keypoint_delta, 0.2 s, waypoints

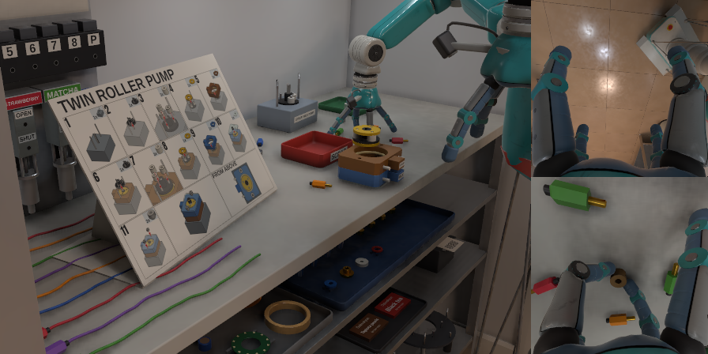R 248 472 1464, 0 100 0, -28 0 96, 18, tips 0 -16 122, 89 0 114, 0 16 122, -90 0 113. L 274 218 630, 0 100 0, -19 0 98, 126, tips 0 73 123, 73 0 123, 0 -73 123, -73 0 123. Base. Camera 484, 0 37 93, 100 -1 0

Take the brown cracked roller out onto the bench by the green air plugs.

R500500499506501483495500522t500490501i505500496m500510501r495500496 L499500500501501500500500500 B499500500
